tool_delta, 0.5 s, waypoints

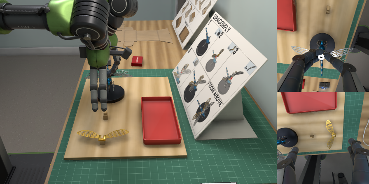R -103 386 605, 0 100 0, 3 0 -100, 126, tips 0 -75 146, 12 74 147, -12 74 147. L -112 429 798, 2 100 0, -100 2 -6, 6, tips 0 12 145, 12 -7 145, -12 -16 148. Base. Camera 544, 0 54 84, 100 0 0

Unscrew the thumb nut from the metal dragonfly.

R500500500 L501499502499499453494t500491497i500503499m500510497 B500500500
